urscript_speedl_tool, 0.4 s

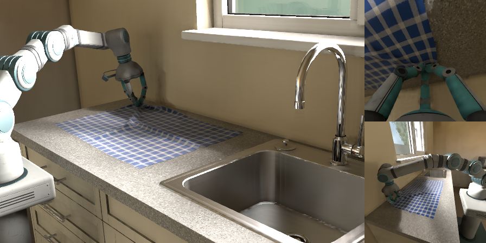R -223 508 2019, 20 98 6, 19 -9 98, 1, tips 0 -10 180, 8 6 179, -10 5 180. Camera 538, -1 29 96, 100 5 0

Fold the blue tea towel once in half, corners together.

speedl(in_tool([0.003, 0.004, 0.007, -0.01, 0.00, -0.02]), a=5)
rq_move(214)
set_thumb([0.000, 0.000, 0.000])
set_index([0.000, 0.000, 0.000])
set_middle([0.000, 0.000, 0.000])
